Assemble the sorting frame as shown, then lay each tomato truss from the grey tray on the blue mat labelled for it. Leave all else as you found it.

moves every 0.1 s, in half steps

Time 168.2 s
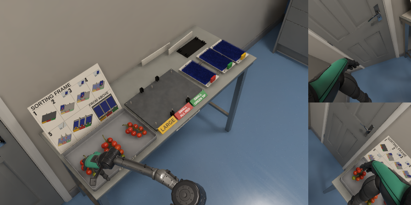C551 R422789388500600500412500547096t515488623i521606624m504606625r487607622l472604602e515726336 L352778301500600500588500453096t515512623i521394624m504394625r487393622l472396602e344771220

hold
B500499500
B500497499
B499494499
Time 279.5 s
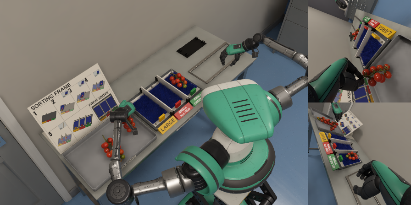C551 R588785546483599503403483518026t515526624i521568625m504567625r487568621l473570609e669739476 L447794471457583535436500423000t515460624i517449625m506456568r490459561l479460555e454767355

L515422489519500523500t501491497i501508497m500500498r500499498l500499498
L512432491516500518500t502490497m500500497r500499498l500499498
L508450494509500512500r500499497
L503472497505500507500m500499498l500499498
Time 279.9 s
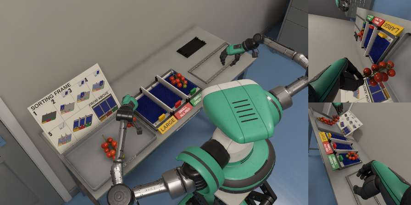C551 R588785546483599503403483518026t515526624i521568625m504567625r487568621l473570609e669739476 L449779469446571544437500423000t514461625i517451625m507456565r490458558l479459553e455764350

L502492500m500499498
hold
L500500500
hold
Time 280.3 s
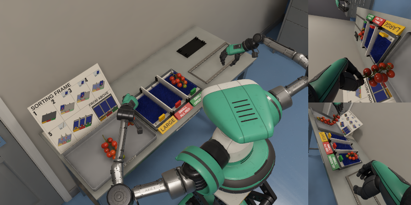C551 R588785546483599503403483518026t515526624i521568625m504567625r487568621l473570609e669739476 L449778469445571545437500423000t514461625i517451625m507455563r490457557l478458551e455763350

hold
L519498515500502500500
L542496532500506500500i501505498r499499499
L565496550500508500500
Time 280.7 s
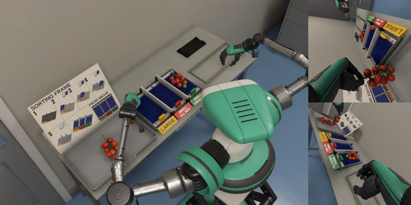C551 R588785546483599503403483518026t515526624i521568625m504567625r487568621l473570609e669739476 L454778473446571546435500424000t514461625i517451625m507455563r490457557l478458551e454764354

L578496561500508500500e490500572
L585494567502510500500e494496581
L587492567502512500500
L588494565500512500500
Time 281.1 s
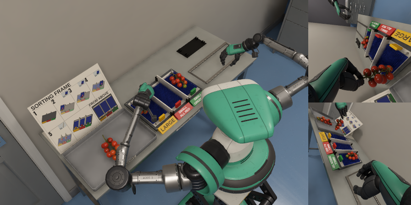C551 R588785546483599503403483518026t515526624i521568625m504567625r487568621l473570609e669739476 L471777487450571550430500429000t514461625i517451625m507455563r490457556l478458551e452764371

L588496563500510500500t503488496
L586494565502510500500
L586492565502510500500
L588494565502510500500e528488584
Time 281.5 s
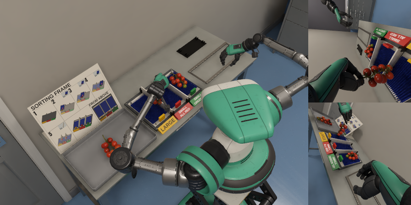C551 R588785546484599503403483518026t515526624i521568625m504567625r487568621l473570609e669739476 L490776502453571553424499435000t515461625i517451625m507455563r490457556l478458551e456764391

L586500565500510498500
L568518554500510498500
L544540541498508498500
L514554530497504497500
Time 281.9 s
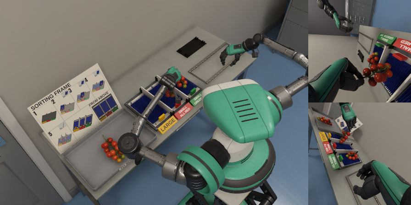C551 R589785546483599503403483518026t515526624i521568625m504567625r487568621l473570609e669739476 L505781515458572555420500440000t515461625i517451625m507455563r490457556l478458551e462764406

L490556524495500495500
L472546531492500492500
L464532541490500491500
L461526544490500491500
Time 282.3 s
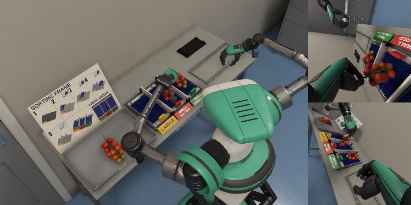C551 R588785546483599503403483518026t515526624i521568625m504567625r487568621l473570609e669739476 L501790521461576552420500440000t515461625i517451625m507455563r490457556l478458551e465768410

L461526544490500491500
L462532539488500491500
L468538534488500491500
L473544527490500491500
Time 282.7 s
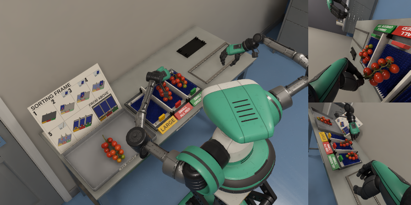C551 R588785546483599503403483518026t515526624i521568625m504567625r487568621l473570609e669739476 L492799530467584543420500440000t515461625i517451625m507455563r490457556l478458551e470769417

L477546521490500491500
L482546516490500491500
L487544513491500494500t502491497i500503499
L490538508493500496500t501493498i500502500m500501502r500501501l501501501
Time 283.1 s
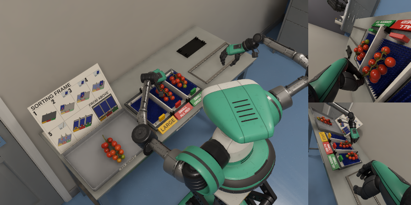C551 R588785546483599503403483518026t515526624i521568625m504567625r487568621l473570609e669739476 L488809534473589536420500440000t515461625i517451625m507455563r490457556l478458551e476772422

L495532503495500497500m500501503r500501502l501501502
L498518502497500497500t501492497r500501503
Lt501495498m500500502l500501502
hold
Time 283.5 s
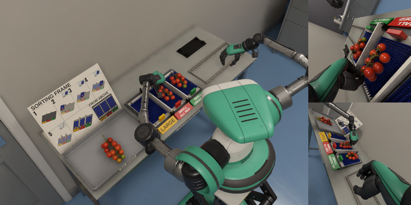C551 R588785546483599503403483518026t515526624i521568625m504567625r487568621l473570609e669739476 L488814535475591533420500440000t516458624i517449625m507456566r490458559l479459553e478774423

hold
Lt500497500i501505499m500500501r500501501
hold
Lt500497499i501504499
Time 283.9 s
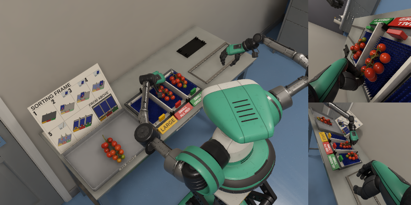C551 R588785546483599503403483518026t515526624i521568625m504567625r487568621l473570609e669739476 L488814535475591534420500440000t515460625i517451625m506456567r490459560l478460554e478774423

Lt500498499i500499500r500499500
Lt500499499i499498501m500500499r500499499
Lt500500499i499497500
Lt500501499i499497500
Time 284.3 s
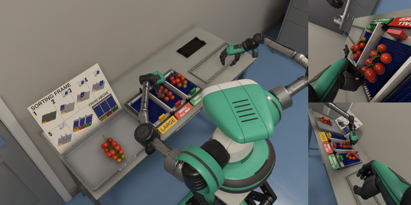C551 R588785546483599503403483518026t515526624i521568625m504567625r487568621l473570609e669739476 L488814535475591534420500440000t515461624i517448626m507456567r490458559l478460554e478774423

Lt500506500i499490501m500500503r500500502l500500502
Lt500511500i499488500m500501505l501501503
Lt500509501i499490500m500500502
Lm500500502r500500502l501501503
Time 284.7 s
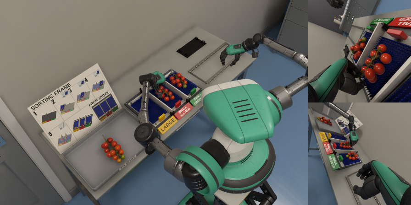C551 R588785546483599503403483518026t515526624i521568625m504567625r487568621l473570609e669739476 L488814535475591534420500440007t515469624i516437626m507456571r490458561l479461557e478774423

Lm500500502r500500502l500500502
Lr500500502l500500502
Lm500500502r500500502
L498494500m500500502
L498474502r500501501
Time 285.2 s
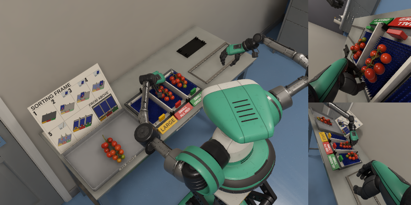C551 R588785546483599503403483518026t515526624i521568625m504567625r487568621l473570609e669739476 L488813535475591534420500440010t515471625i515435626m507457573r490458565l479461559e478774423

L493450503r500501501e495470505
L486426497e490458500
L473414484r500501501
L454434459
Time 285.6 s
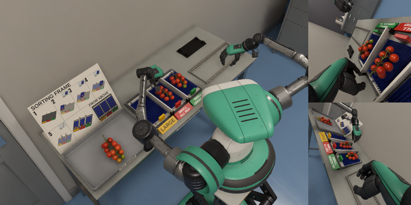C551 R588785546483599503403483518026t515526624i521568625m504567625r487568621l473570609e669739476 L484799534475591534420500440010t515471625i515435626m507457574r490460566l479461559e476766423

L437468434498502500500
L425490423
L424500421498502498500e447510428
L422502419
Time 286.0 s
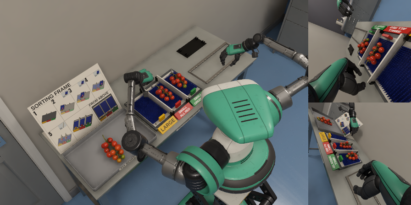C551 R588785546483599503403483518026t515526624i521568625m504567625r487568621l473570609e669739476 L470794518476591534419500441010t515471625i515435626m507457574r490460566l479461559e464767409

L421502416496502499500
L421502414496502499500
L421502414497502497500
L421504414e477502431
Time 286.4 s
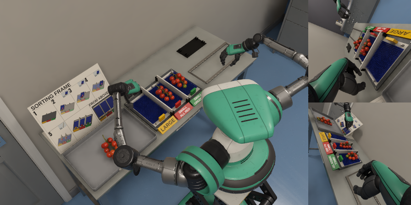C551 R588785546483599503403483518026t515526624i521568625m504567625r487568621l473570609e669739476 L453794499477592533419500442010t515471625i515435626m507457574r490460566l479461559e457770393

L423502415e480500434
L423500415498502500500e483496439
L424500419496502499500
L426498419496502499500
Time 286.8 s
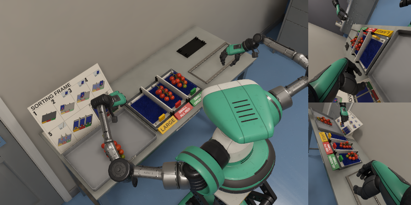C551 R588785546483599503403483518026t515526624i521568625m504567625r487568621l473570609e669739476 L438794483477592532418500443010t515471625i515435626m507457574r490460566l479461559e454769379

L429500418
L427504418498502498500
L426510419
L431530427
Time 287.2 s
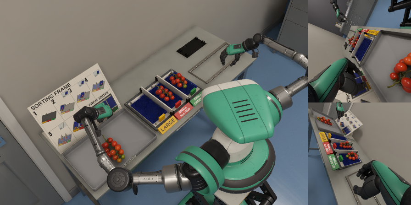C551 R588785546483599503403483518026t515526624i521568625m504567625r487568621l473570609e669739476 L421795462479592532417501444010t515471625i515435626m507457574r490460566l479461559e453769370

L437548436e499504479
L452546452498500500500
L468534468
L487518485
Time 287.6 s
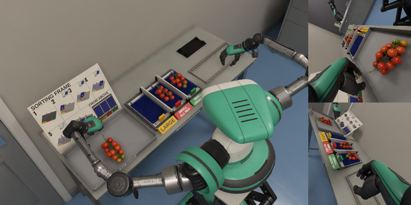C551 R588785546483599503403483518026t515526624i521568625m504567625r487568621l473570609e669739476 L410805451480593531417501444010t515471625i515435626m507457574r490460566l479461559e453771366

hold
L502500500
hold
L500500500
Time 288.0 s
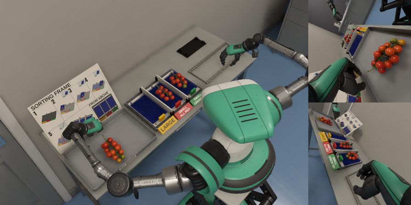C551 R588785546483599503403483518026t515526624i521568625m504567625r487568621l473570609e669739476 L410805451479593531417500444010t515471625i515435626m507457574r490460566l479461559e453771366

hold
Lt500491500i503494500
Lt504475493i504491501
Lt505471489i504491501
Lt506472486i503490500
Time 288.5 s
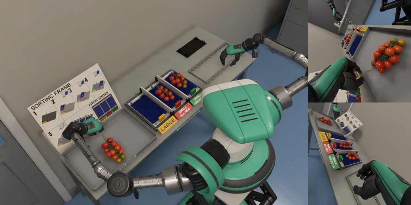C551 R588785546483599503403483518026t515526624i521568625m504567625r487568621l473570609e669739476 L410805451479593531417500444000t518450619i519427626m507457574r490460566l479461559e453771366

Lt503484491i502491500
Li501490499
Li500490499
hold
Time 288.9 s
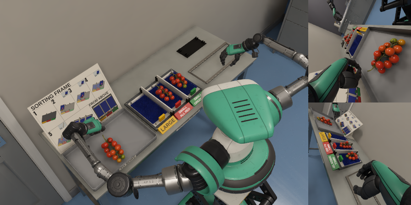C551 R588785546483599503403483518026t515526624i521568625m504567625r487568621l473570609e669739476 L410805451479593531417500444000t521435611i521415626m507456574r490460566l479461559e453771366

hold
hold
hold
hold
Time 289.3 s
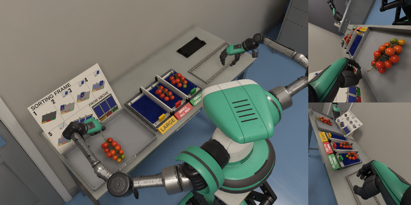C551 R588785546483599503403483518026t515526624i521568625m504567625r487568621l473570609e669739476 L410805451479593531417500444000t521434610i521411625m507456574r490460566l479461559e453771366

Lt500499498
L500502500t499503501
L500514498498500500500
L501530496t499502501
L502544492498498500500
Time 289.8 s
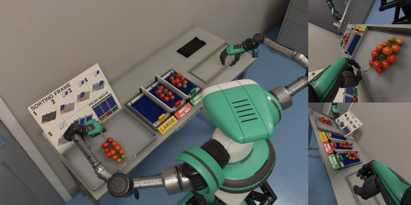C551 R588785546483599503403483518026t515526624i521568625m504567625r487568621l473570609e669739476 L410810450480593530417500444000t520436611i521411625m507456574r490460566l479461559e454772366

L502548490498498500500
L501544494
L500536498
L500530500
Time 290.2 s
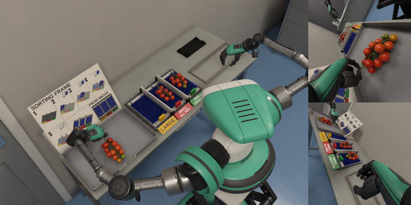C551 R588785546483599503403483518026t515526624i521568625m504567625r487568621l473570609e669739476 L410819449480593529418500443000t520436611i521411625m507456574r490460566l479461559e454776364

L500524500
L500512500
hold
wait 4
L502500500
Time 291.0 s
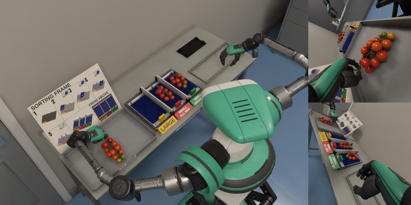C551 R588785546483599503403483518026t515526624i521568625m504567625r487568621l473570609e669739476 L410821449480593529418500443000t520436611i521411625m507456574r490460566l479461559e455777365

hold
hold
hold
Li501506500
Li502502501
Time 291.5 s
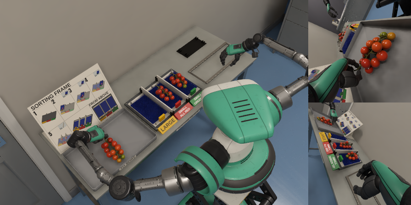C551 R588785546483599503403483518026t515526624i521568625m504567625r487568621l473570609e669739476 L410821449480593529418500443000t520436611i521414625m507456574r490460566l479461559e455777365

Li502502501
Li502502501
hold
hold
Li500502501
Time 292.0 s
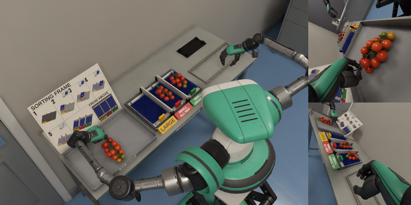C551 R588785546483599503403483518026t515526624i521568625m504567625r487568621l473570609e669739476 L410821449480593529418500443000t520436611i524416627m507456574r490460566l479461559e455777365

Li499502501
hold
Li499503501
Li500503501
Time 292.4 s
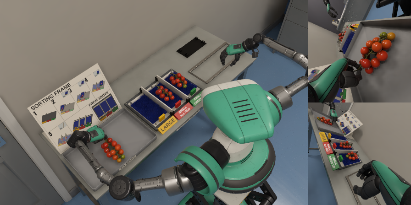C551 R588785546483599503403483518026t515526624i521568625m504567625r487568621l473570609e669739476 L410821449480593529418500443000t520436611i523418628m507456574r490460566l479461559e455777365

Li500505500
Lt501498499i500506500
Lt501497498i500506500
L500498500t502497499i500506500
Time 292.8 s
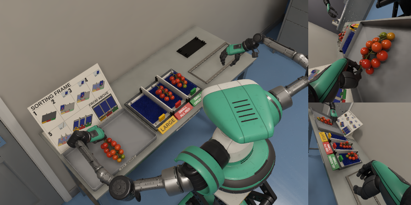C551 R588785546483599503403483518026t515526624i521568625m504567625r487568621l473570609e669739476 L410821449480593529418500443000t521436611i523423628m507456574r490460566l479461559e455777365

L500492498505500503500t502496499
L500486498514500509500
L501480496523500516500e506496446
L503474495529500519500t500496499
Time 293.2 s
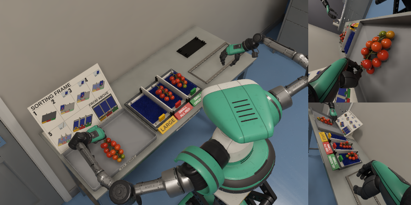C551 R588785546483599503403483518026t515526624i521568625m504567625r487568621l473570609e669739476 L410819449473589538418500443000t522435612i523424628m507456574r490460566l479461559e455777358

L504472493530500519500t499497499
L505472495532500520500
L505470495532500522500
L504468493532502522500
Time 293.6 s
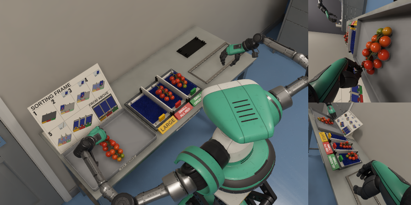C551 R588785546483599503403483518026t515526624i521568625m504567625r487568621l473570609e669739476 L411812449460572556418499442000t521434612i523423628m507456574r490460566l479461559e459776344

L504466491532502520500
L506464491532500520500
L509460490532500522500
L509458486532500522500
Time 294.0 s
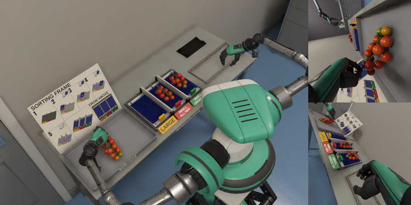C551 R588785546483599503403483518026t515526624i521568625m504567625r487568621l473570609e669739476 L412803448450549571418500443000t521434612i523423628m507456574r490460566l479461559e463773334

L512454484532500520500
L514452485530502519500
L511458486525502518500e517478469
L510468490520502513500e515500479
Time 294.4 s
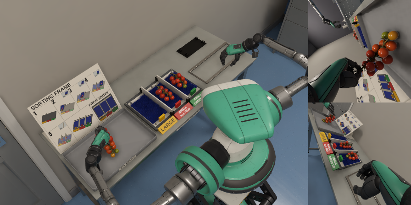C551 R588785546483599503403483518026t515526624i521568625m504567625r487568621l473570609e669739476 L414792444445525579418500443000t521434612i523423628m507456574r490460566l479461559e467767326

L509474490516500510500e516520483
L507470487516500510500e518532486
L508450483518500512500e524546483
L510430482518500512500e527558488
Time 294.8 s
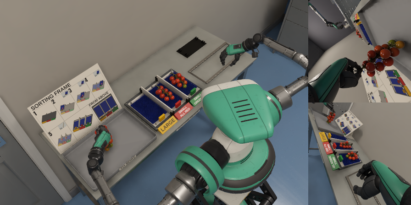C551 R588785546483599503403483518026t515526624i521568625m504567625r487568621l473570609e669739476 L416786443444512582418500443000t521434612i523423628m507456574r490460566l479461559e471774322

L507430485512500509500e517542496
L504442493507500504500e506520501
L500466498504500501500
hold
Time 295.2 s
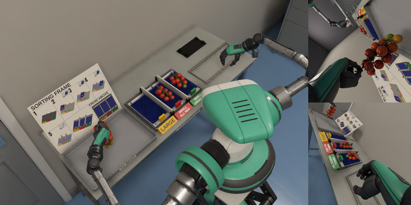C551 R588785546483599503403483518026t515526624i521568625m504567625r487568621l473570609e669739476 L417772440443503582418500443000t521434612i523423628m507456574r490460566l479461559e474779322

hold
hold
hold
hold
